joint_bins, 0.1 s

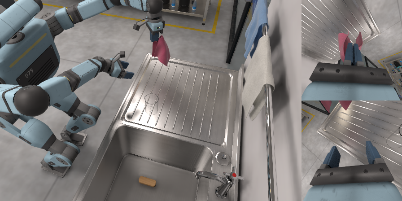R joints 112 9 -111 105 -138 42 91, 576 137 1045, 63 57 -54, 65 -76 -5, 71. L joints 108 36 -89 77 102 -105 81, 680 270 1178, 0 0 -100, -61 79 0, 2. Torso joints 218. Camera 944 -663 1831, -19 62 -76, 96 29 0

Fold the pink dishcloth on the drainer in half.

124 125 133 121 123 129 138 181 128 128 128 129 128 128 128 0 128
